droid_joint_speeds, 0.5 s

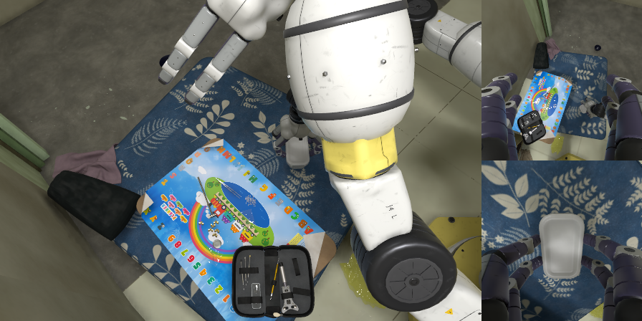R joints 103 43 -93 97 -99 81 35, 807 -322 167, 0 0 -100, -94 -34 0, 90, tips 29 -57 234, 29 59 234, -29 58 234, -29 -58 234. L joints 142 -10 -45 40 52 -109 123, 946 -46 976, 57 -8 -82, -16 -99 -1, 202, tips 29 117 235, 29 -117 235, -29 -117 235, -29 117 235. Torso joints 48. Camera 683 406 1454, 23 -41 -88, -94 -33 -9

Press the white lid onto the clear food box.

[0.01, 0.00, -0.04, -0.01, 0.00, -0.03, 0.00, 0.63, 0.000, 0.000, 0.000, 0.000, 0.000, 0.000, 0.000, 0.000, 0.000, 0.000, 0.000, 0.000, 0.01, 0.00, 0.00, 0.00, 0.00, 0.00, 0.00, 0.00, 0.000, 0.000, 0.000, 0.000, 0.000, 0.000, 0.000, 0.000, 0.000, 0.000, 0.000, 0.000, -0.002]
